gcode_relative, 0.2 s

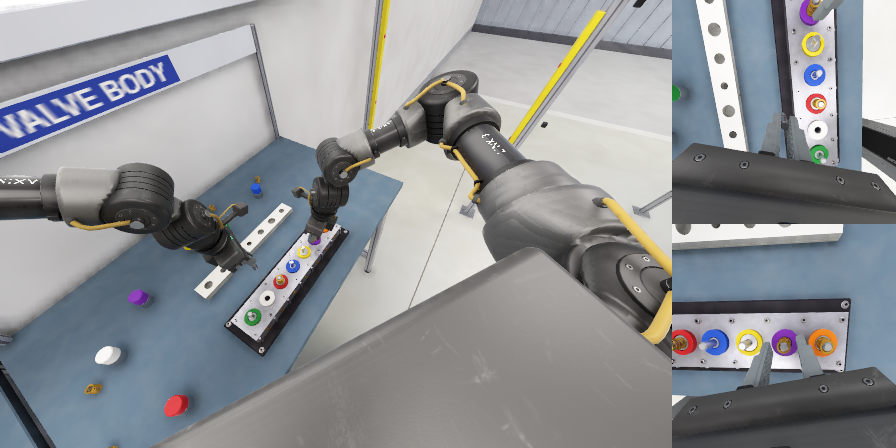R 503 -138 82, 19 20 -96, 71 -70 0, 33. L 465 55 139, 8 -27 -96, -96 -26 -1, 10. Base. Camera 118 -32 658, 54 -26 -80, -43 -90 0

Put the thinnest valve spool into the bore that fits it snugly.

T1 G91 G1 X15.6 Y6.0 Z23.4
T2 G91 G1 X-41.8 Y-2.6 Z1.3 A0.0 B0.0 C0.0 S0.4
